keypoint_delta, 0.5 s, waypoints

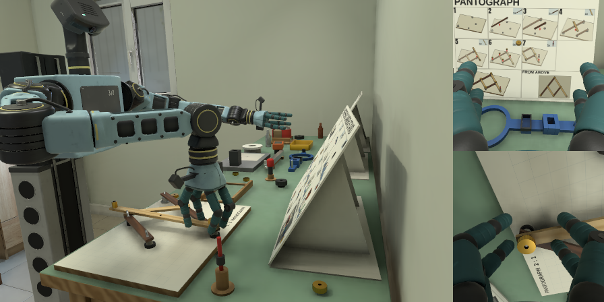R -56 287 656, 0 100 0, -78 0 63, 50, tips 18 -26 131, 19 41 133, -19 36 132, -19 -26 131. L 237 160 1339, 93 12 -34, -35 0 -94, 112, tips 19 66 131, 19 -66 131, -19 -66 131, -19 66 131. Base. Camera 326, -1 20 98, 100 5 0

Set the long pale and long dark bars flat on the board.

R518501495498500565503501434i500486498m500476496r500500500 L501500499500500500499500500 B500500498
